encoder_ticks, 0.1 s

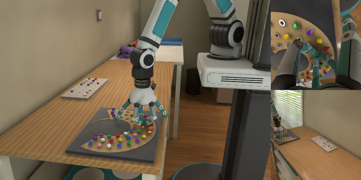R joints -44 32 120 1 29 -66, 382 311 29, -1 0 -100, -32 95 0, 13, tips 0 -14 132, 100 -33 139, 8 12 133, -8 11 132, -100 -33 139. Torso joints 671. Base. Camera 257 1076 444, 18 -92 -34, -98 -19 -1
1551,2409,3411,2056,2373,1302,13,0,-14,132,100,-33,139,8,12,133,-8,11,132,-100,-33,139,671,0,0,2048

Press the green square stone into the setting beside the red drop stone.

1551,2398,3412,2054,2383,1304,11,0,-13,131,101,-33,138,8,11,132,-8,10,132,-100,-33,139,672,0,0,2048
